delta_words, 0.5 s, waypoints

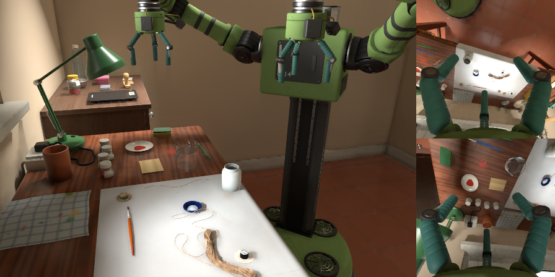R -166 149 983, 0 100 0, 86 0 -50, 102. L 212 151 746, 0 100 0, 87 0 -50, 102. Camera 1202, 0 37 93, 100 0 0

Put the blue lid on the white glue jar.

R down 83 L down 83 tipaway 0
